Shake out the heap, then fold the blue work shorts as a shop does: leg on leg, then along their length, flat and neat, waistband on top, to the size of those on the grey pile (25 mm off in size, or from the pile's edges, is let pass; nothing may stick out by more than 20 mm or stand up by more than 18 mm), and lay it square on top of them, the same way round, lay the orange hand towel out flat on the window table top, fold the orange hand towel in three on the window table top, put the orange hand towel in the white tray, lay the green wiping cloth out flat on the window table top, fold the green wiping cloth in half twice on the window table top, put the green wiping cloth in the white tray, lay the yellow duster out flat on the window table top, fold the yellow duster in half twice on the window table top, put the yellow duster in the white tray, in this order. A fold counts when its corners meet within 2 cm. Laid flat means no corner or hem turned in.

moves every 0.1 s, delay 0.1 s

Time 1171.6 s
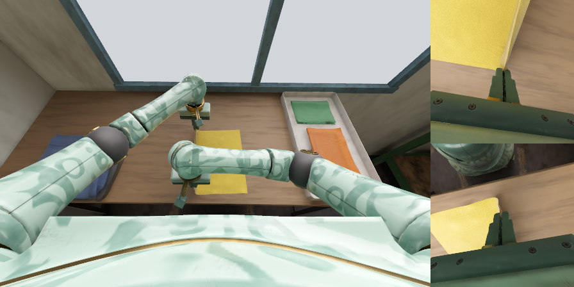C559 R485639291495600499400495498002e559592288 L482640352495600500400495498002e439581297 E500560

L504497499
R501499499500500500500
L500500500
hold
B500499500
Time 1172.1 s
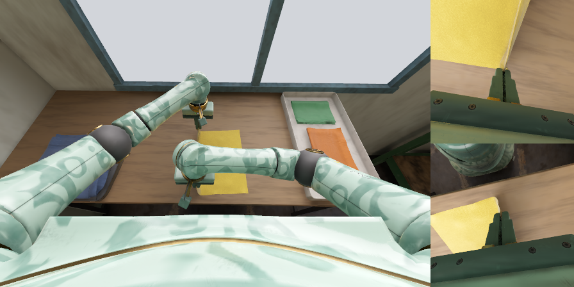C559 R487638290494600498400494498002e562591288 L484638352495600500400495498002e440580297 E500560

B502491500
B505476500
B507462500
B509454500
L502499500500500501500 B509452501
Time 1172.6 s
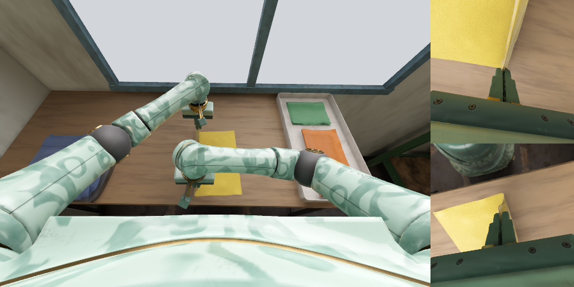C559 R487638290494600498400494498002e562591288 L485638352495600500400495498002e441580297 E500560

B508458501
B506470500
B503486500
hold
hold
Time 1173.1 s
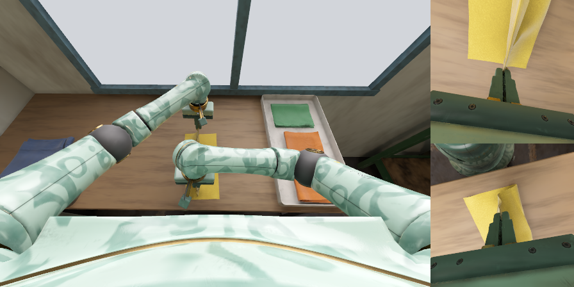C559 R486638290494600498400494498002e560591288 L484638352494600499400494498002e439580297 E500560

hold
hold
hold
hold
hold
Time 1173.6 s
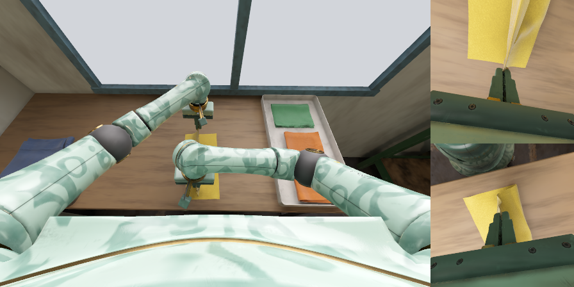C559 R486638290494600498400494498002e561591288 L484638352494600499400494498002e440580297 E500560

hold
hold
R497497498 L497497498501500500500
R494493496 L494494497
R491491495500499499500 L491491495502499499500
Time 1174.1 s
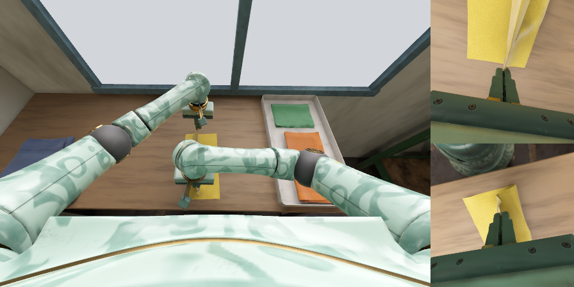C559 R486637290494600498400494498002e561591288 L484638352494600500400494498002e440581297 E500560

R489490494 L489489494503499499500
R489489493500499500500 L487488493504499500500
R490489493 L489489493503499501500
R497495495500499502500 L497495495502500503500
R505501498500499505500 L506501497500500505500
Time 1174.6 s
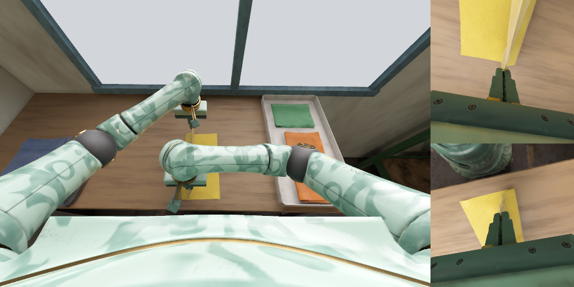C559 R481632287495600498400494497002e555589290 L478632349495600506400495497002e430582295 E500560

R512505499500500507500 L512505499500500507500
R515508499500500508500 L514507500500500508500
R515510500500500509500 L515510500500500508500
R514510501500500508500 L515511500500500508500
R513512501499500508500 L514512500501500508500
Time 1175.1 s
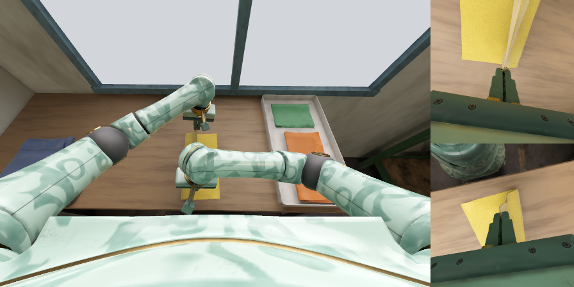C559 R486635287482598498402482496002e567593286 L484635348483598505402483497002e440581297 E500560

R512513500499500508500 L513513500501500508500
R512514500500500508500e526509480 L512513500500500507500
R512513500501500507500 L511512499500500507500
R509511500500500506500 L509510499500500506500
R506507501500500504500 L506507500500500504500
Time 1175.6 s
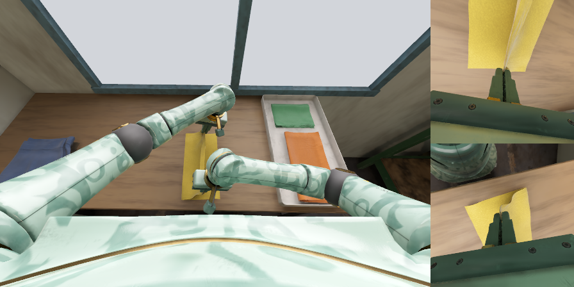C559 R493642287469595498405469496002e581598277 L490643348469595505405469496002e455579297 E500560

R503503501500500502500 L503503500
hold
L500500500501500500500
hold
hold
